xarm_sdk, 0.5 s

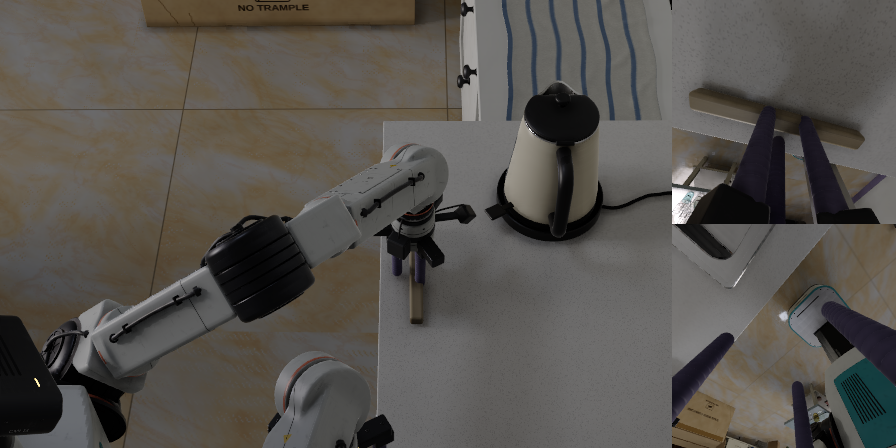R 434 31 1130, 0 0 -100, 0 -100 0, 116. L 532 527 926, 0 0 -100, 51 -86 0, 33. Camera 526 -566 2427, -7 62 -78, 100 4 -5
right.set_servo_cartesian([433.6, 30.8, 1129.9, 179.9, 0.2, 0.0])
right.set_gripper_position(850)
left.set_servo_cartesian([531.6, 526.5, 925.6, -179.9, 0.2, 30.4])
left.set_gripper_position(241)

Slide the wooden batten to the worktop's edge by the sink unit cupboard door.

right.set_servo_cartesian([433.5, 31.1, 1130.0, 180.0, 0.1, 0.0])
left.set_servo_cartesian([532.3, 526.6, 926.6, -179.5, 0.3, 30.4])
left.set_gripper_position(647)
